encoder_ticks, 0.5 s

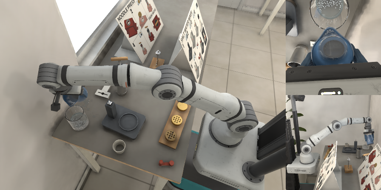R joints -21 52 40 -20 89 92, 749 184 139, 12 -32 -94, 94 34 0, 76. Torso joints 317. Base. Camera 312 505 794, 21 -54 -82, -93 -37 1
1807,2641,2500,1820,3057,3093,76,317,0,0,2048

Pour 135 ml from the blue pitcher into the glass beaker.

1834,2640,2466,1901,3085,3068,67,317,0,0,2048
